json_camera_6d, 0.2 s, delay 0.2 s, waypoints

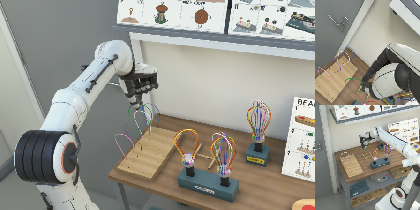R -67 -10 1320, 14 80 58, 31 -59 75, 0, tips 22 56 177, 23 76 178, 9 62 100, -14 58 88, -30 56 80. Base. Camera 1098, -14 -81 -57
{"arm": {"position": [-0.067, -0.010, 1.320], "rotation": [-0.942, -0.073, 0.329, 0.306, -0.589, 0.748], "gripper": 0.000, "thumb": [0.022, 0.056, 0.177], "index": [0.023, 0.076, 0.178], "middle": [0.009, 0.062, 0.100], "ring": [-0.014, 0.058, 0.088], "little": [-0.030, 0.056, 0.080]}, "base": [0.000, 0.000, 0.000]}

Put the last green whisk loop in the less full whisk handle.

{"arm": {"position": [-0.045, -0.026, 1.302], "rotation": [-0.985, 0.055, 0.164, 0.100, -0.591, 0.800], "gripper": 0.000, "thumb": [0.021, 0.058, 0.176], "index": [0.024, 0.073, 0.178], "middle": [0.009, 0.062, 0.100], "ring": [-0.014, 0.058, 0.089], "little": [-0.030, 0.056, 0.080]}, "base": [0.000, 0.000, 0.000]}
